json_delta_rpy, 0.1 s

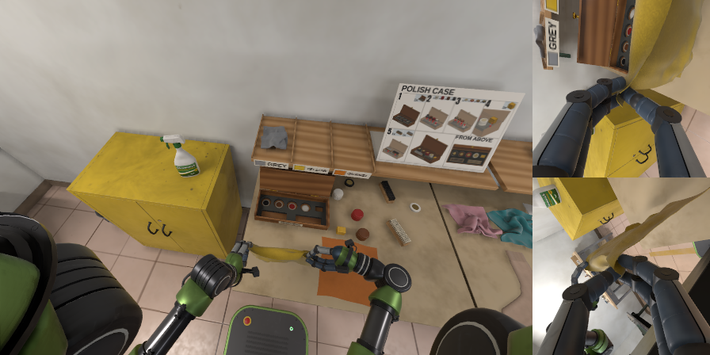R 333 -109 1078, 12 78 -61, -42 -52 -74, 0, tips 0 -5 146, 12 5 148, -12 3 147. L 335 112 1076, 80 -18 -57, -59 -9 -80, 0, tips 0 6 146, 12 -3 148, -12 -3 147. Base. Camera 103 11 1811, 59 9 -80, 14 -99 0

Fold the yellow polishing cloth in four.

{}
